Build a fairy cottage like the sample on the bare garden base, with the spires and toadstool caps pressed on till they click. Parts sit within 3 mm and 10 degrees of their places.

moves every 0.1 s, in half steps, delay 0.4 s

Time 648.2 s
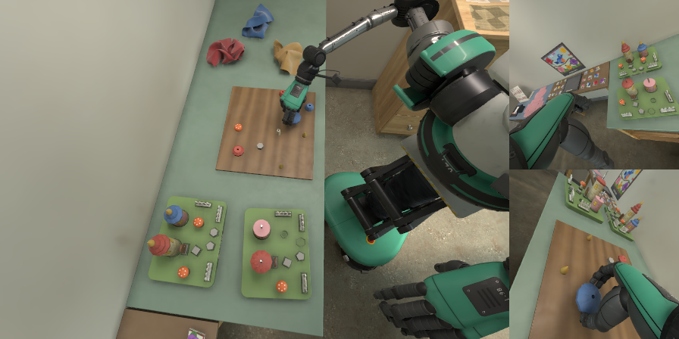C567 R530686380499600500443499418054t515511624i524579625m506579626r490540558l479540553e616622437 L562611241500600500592500540096t515512623i521394624m504394625r487393622l472396602e624613195

R468458403e404490490
R469460400
R470466402500502500500
R470470402
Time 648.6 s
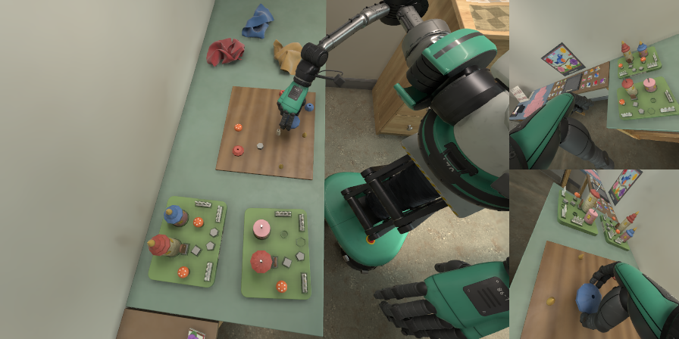C567 R525674364499600500442500419054t515511624i524579625m506579626r490541556l478541551e603621437 L562611241500600500592500540096t515512623i521394624m504394625r487393622l472396602e625613195

R469474400
R471476399
R473478398
R473482398498502501500
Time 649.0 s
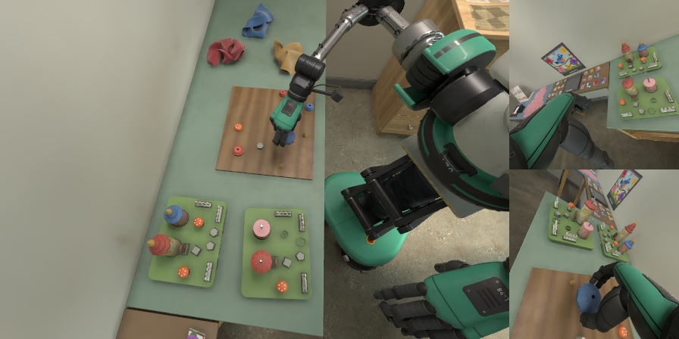C567 R519667343500600501441500419054t515511624i524579625m506579626r490542556l478541551e581617431 L562611241500600500592500540096t515512623i521394624m504394625r487393622l472396602e625613195

R470484397e418478422
R470488397e427472418
R469488400501502502500e434480413
R471490399e442486412
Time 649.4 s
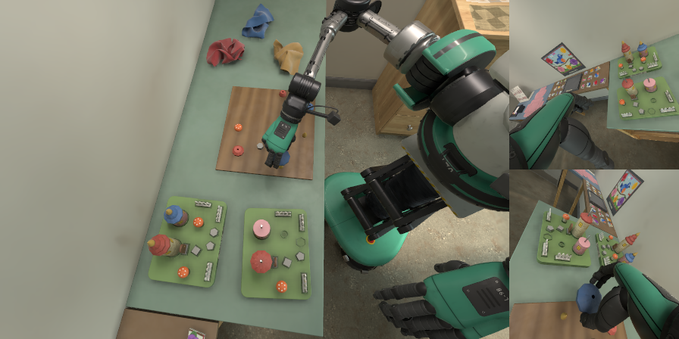C567 R513663321500600500441500419054t515511624i524579625m506579626r490542556l478541551e561614419 L562611241500600500592500540096t515512623i521394624m504394625r487393622l472396602e625613195

R471498399e449492409
R468500401e458488403
R470504406
R476510419
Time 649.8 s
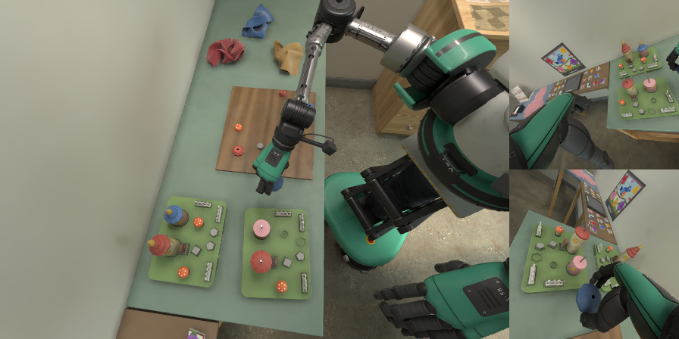C567 R507661300500600501440501420054t515511624i524579625m506579626r490542556l478541551e546609400 L562611241500600500592500540096t515512623i521394624m504394625r487393622l472396602e624613195

R479514437499502503500
R485516461
R490516482
R496510495
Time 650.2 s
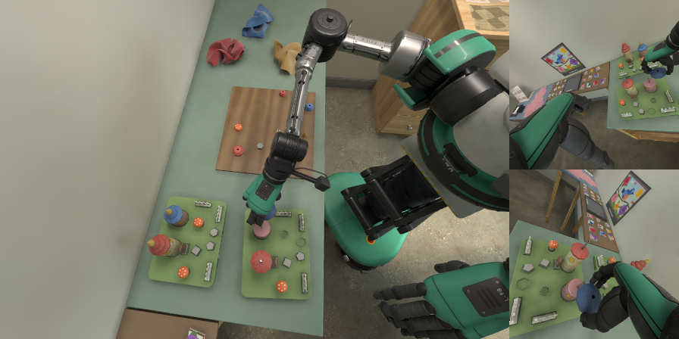C567 R501661280500600501440501420054t515511624i524579625m506579626r490542556l478541551e539608381 L562611241500600500592500540096t515512623i521394624m504394625r487393622l472396602e625613195

hold
hold
hold
R501504502499498503500
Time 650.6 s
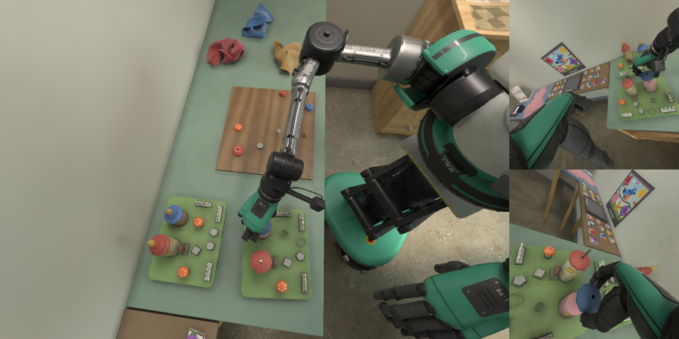C567 R499664274499600501439500420054t515511624i524579625m506579626r490542556l478541551e538610375 L562611241500600500592500540096t515512623i521394624m504394625r487393622l472396602e625613195

R503508503
R503510503499498503500
R503510501499498503500
R502510499
R500510500
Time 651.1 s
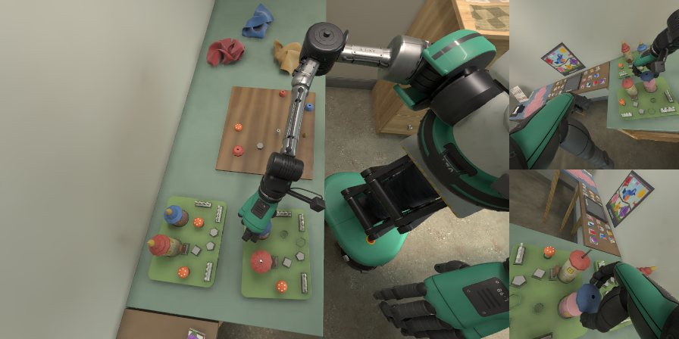C567 R499665274498600500440499420054t515511624i524579625m506579626r490542556l478541551e538610375 L562611241500600500592500540096t515512623i521394624m504394625r487393622l472396602e625613195

R500510500
R500508500
R500504500
hold
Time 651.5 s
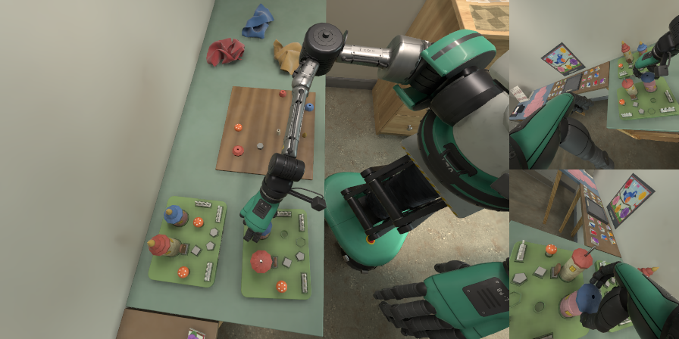C567 R499667274497600500441498419054t515511624i524579625m506579626r490542556l478541551e538611376 L562611241500600500592500540096t515512623i521394624m504394625r487393622l472396602e625613195

hold
hold
R501512502
R500524500
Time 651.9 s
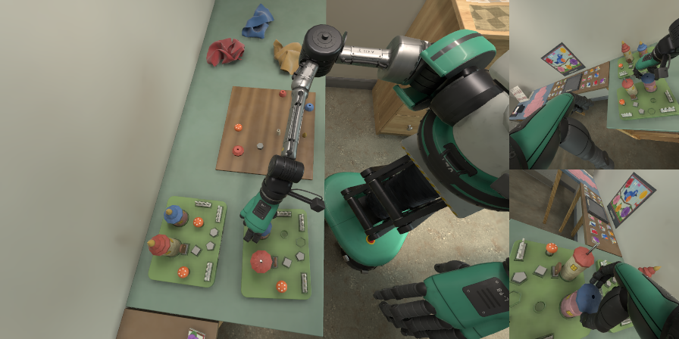C567 R499669274497600500441498419054t515511624i524579625m506579626r490542556l478541551e538612376 L562611241500600500592500540096t515512623i521394624m504394625r487393622l472396602e625613195

R500532500
R500530500
R502526499e499504498
R502518499t499507500i500497500m500496499r500501500
R502508499t500502500i500499500m500499500
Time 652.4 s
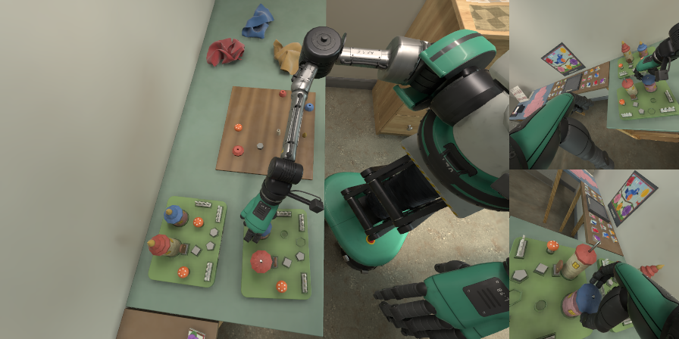C567 R499673274497600500441498419054t515511624i524579625m506579626r490542556l478541551e538614375 L562611241500600500592500540096t515512623i521394624m504394625r487393622l472396602e625613195

Rt500499500i500501500m500501500r500499500
Ri500502500m500501500r500499500
Rt500498500i500502500m500502500
Rt500498500i500503500m500502500
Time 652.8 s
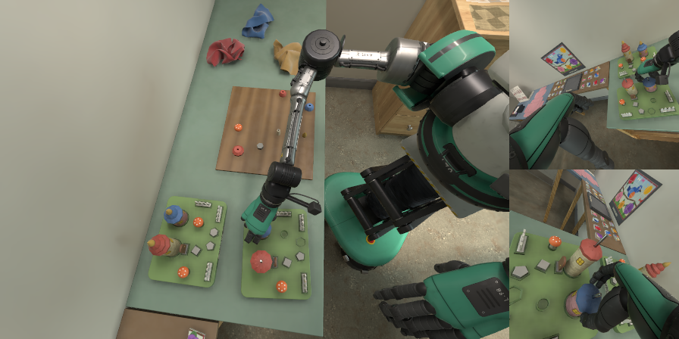C567 R499677274497600500441498419054t515510624i524579625m506579626r490543556l478542551e537614375 L562611241500600500592500540096t515512623i521394624m504394625r487393622l472396602e624613195

Rt500496500i500505500m500506500r500500501l500499501
Rt500498500r500498503
Rm500503500r500499506l501498505
Rt500501500r500499504l501499504
R500498500r500500503
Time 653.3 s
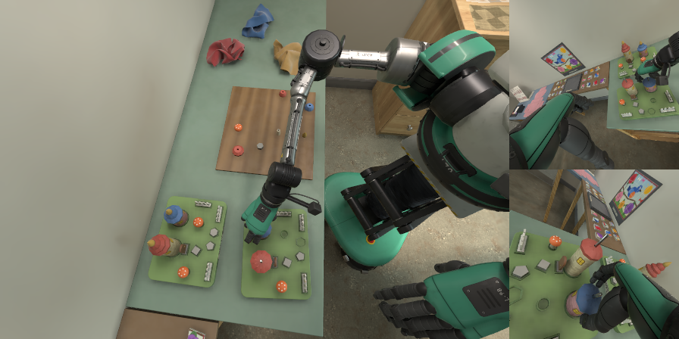C567 R499677274497600500441498419060t515508624i524583625m506582626r490542556l478541551e537615375 L562611241500600500592500540096t515512623i521394624m504394625r487393622l472396602e624613195

R500488500r500500502l500501503
R501474502r500500502l500500503
R501454506500498500500r500500502
R498440516500494500500r500500502
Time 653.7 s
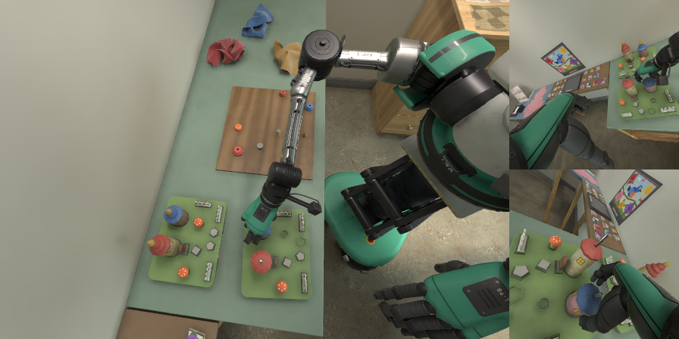C567 R499677274497600500441498419065t515507624i524586625m506587626r490540561l479539555e537615375 L562611241500600500592500540096t515512623i521394624m504394625r487393622l472396602e624613195

R498442546500486500500r500500502l500500501
R501456572500478500500
R501480582500476500500e523496573
R499500572499478498500
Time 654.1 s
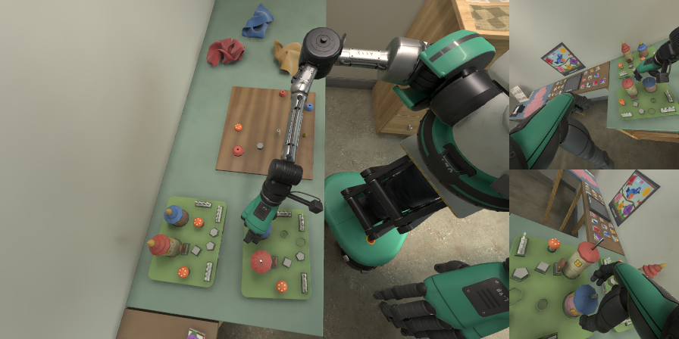C567 R499671275497600500442498419064t515507624i524586625m506587626r490540564l478540558e538612377 L562611241500600500592500540096t515512623i521394624m504394625r487393622l472396602e624613195

R499512548501486497500
R500518526502492499500
R500512509
hold
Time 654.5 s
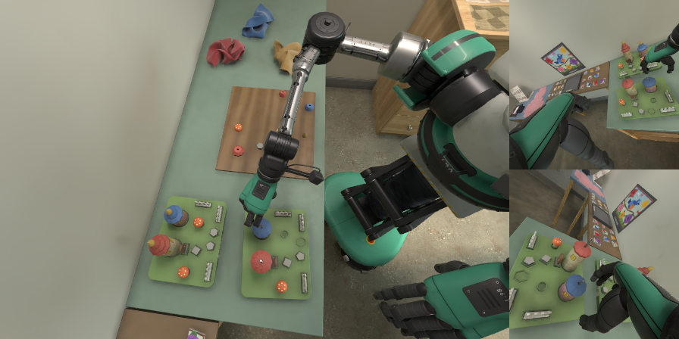C567 R499664289496600499454497411064t515507624i524586625m506587626r490540566l478540559e542611391 L562611241500600500592500540096t515512623i521394624m504394625r487393622l472396602e625612195

hold
hold
Rt500499500i499501500m500499499
Rt500495501i497506501m499488496
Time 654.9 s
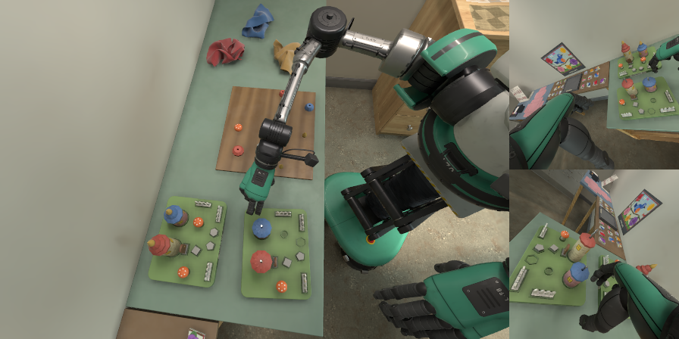C567 R499666294497600499459498409064t515507624i524586625m506587626r490540566l478540559e543612394 L562611241500600500592500540096t515512623i521394624m504394625r487393622l472396602e625613195

Rt501488500i495513500m499470481
Rt501484499i494515499m500464464
Rt500486498i494512497m501473461
Ri496506498m501488474
hold
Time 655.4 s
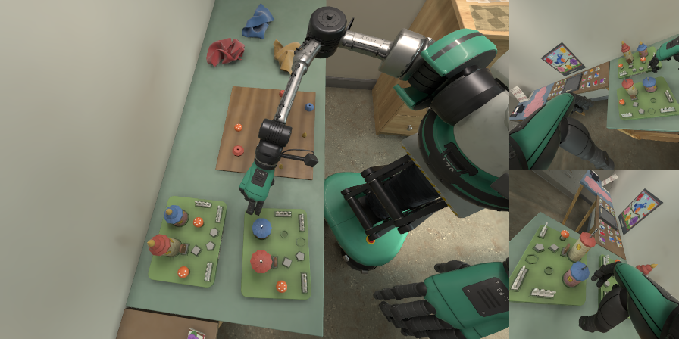C567 R499666294497600499459498409066t515501625i521594626m505570619r490540566l478540559e543612394 L562611241500600500592500540096t515512623i521394624m504394625r487393622l472396602e625613195

Rm500499494
Rm500500495
hold
hold
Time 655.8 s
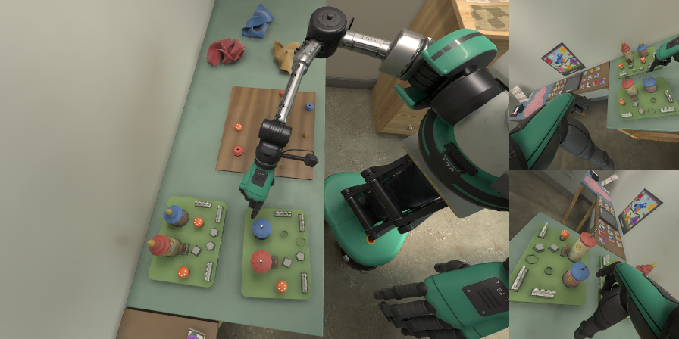C567 R499666294497600499459498409072t515488623i515606624m506543579r490540566l478540559e543612394 L562611241500600500592500540096t515512623i521394624m504394625r487393622l472396602e625613195

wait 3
R502492504500498500500t500505502i500489502
R500484511500494500500t501511502i500483500
R500482524500486500500t500511501i500485496
R499484538500478500500t500511500i500488489
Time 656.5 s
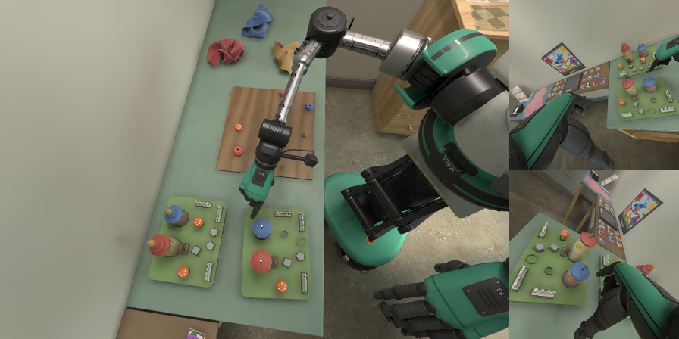C567 R499666294497600499459498409073t515487623i515606624m506543574r490540566l478540559e543612394 L562611241500600500592500540096t515512623i521394624m504394625r487393622l472396602e625613195

R498490551499470498500t500509495i501489484
R499496557499464498500t500510489i501489488
R498502560500462500500t501512483i501492494
R499506562502462499500t500510487i500497499
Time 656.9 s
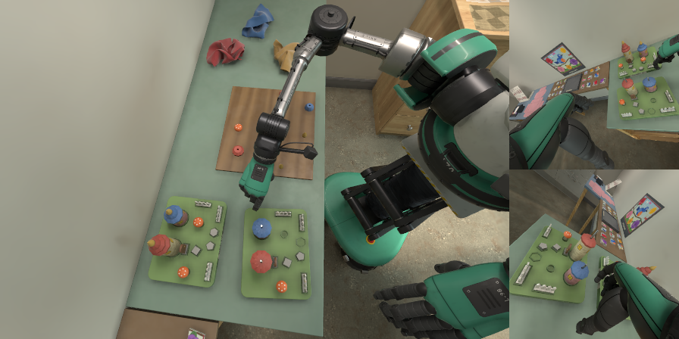C567 R499663298497600499468498405049t515500625i515585620m506543574r490540566l478540559e545613397 L562611241500600500592500540096t515512623i521394624m504394625r487393622l472396602e625613195

R499510562501462497500t499504498i500498500
R499512562501462497500t499501502i501496499m500500498r500500499l501500499
R499514562502464499500t500502498i500499500m501500500r500500501l501499501
R499516562502464499500t501501496m500500501r500500501e507502510
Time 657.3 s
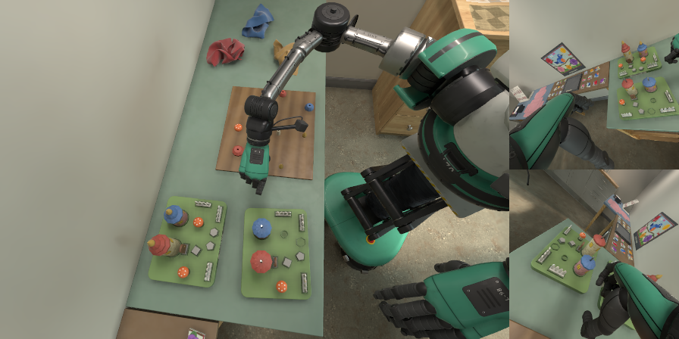C567 R499663311498600498493498400028t516516609i516573608m506543574r490540566l478540559e548615403 L562611241500600500592500540096t515512623i521394624m504394625r487393622l472396602e625613195

R499520562502462499500t501501497m500500501l500500501
R499522562502462499500t501503499
R500524559502462499500t500503499i500498499m500500499r500500499l500500499
R500528559502462499500i500501500m500501500r500501500l500500499
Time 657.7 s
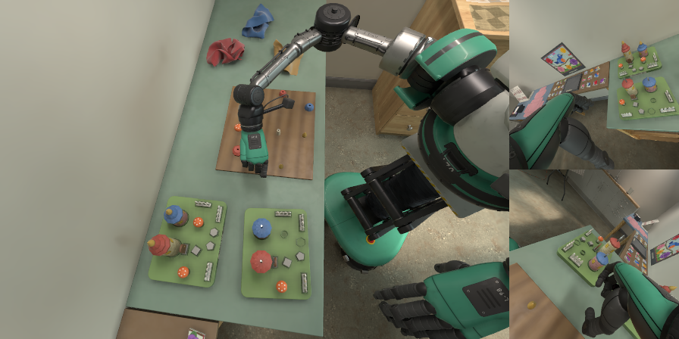C567 R498666324499600499520499402025t516518608i517572608m506543574r490540566l479539560e550617406 L562611241500600500592500540096t515512623i521394624m504394625r487393622l472396602e625613195

R500532559502462499500i500499500m500500499
R499536562502462499500t500501500i500501500m500500501l500500501
R500542559502464499500
R500550555502466499500
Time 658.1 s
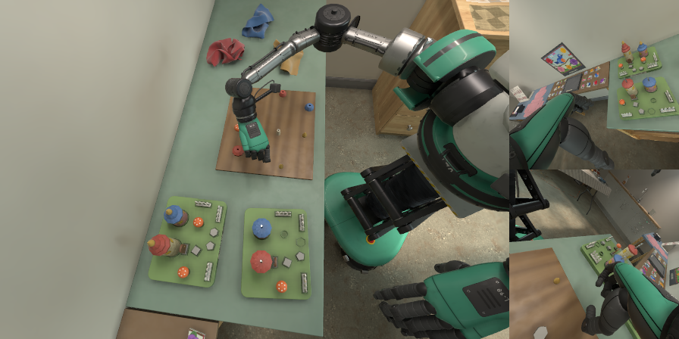C567 R498672336499600499546499411022t516521606i517571607m506544574r490540566l479539559e550619406 L562611241500600500592500540096t515512623i521394624m504394625r487393622l472396602e625613195

R500556544502472499500e493510488
R499554533503478501500
R499542518503488501500r500499500
R501528508
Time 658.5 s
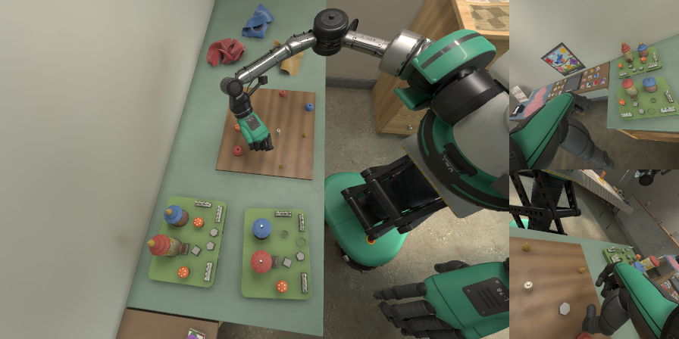C567 R498680349500600499567499426022t516522606i517572607m506544575r490541566l479539560e549622405 L562611241500600500592500540096t515512623i521394624m504394625r487393622l472396602e625613195

hold
R502502499
hold
R500500500
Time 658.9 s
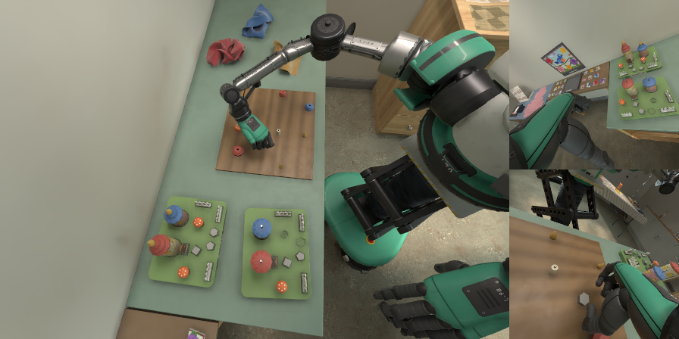C567 R498690354500600500575500433022t516522606i517572607m506544575r490540567l479539560e548624403 L562611241500600500592500540096t515512623i521394624m504394625r487393622l472396602e625613195

hold
R500508500
R500516500
R500528500500498500500
R500534500
